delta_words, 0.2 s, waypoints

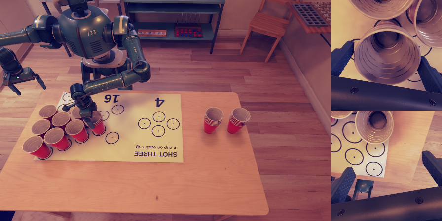R -683 724 649, 0 100 0, -94 0 -33, 110. L -384 840 553, 0 100 0, -20 0 98, 101. Base. Camera 975, 1 81 58, 100 -1 0

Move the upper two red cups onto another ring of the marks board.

L right 0 tipaway 0 close 4
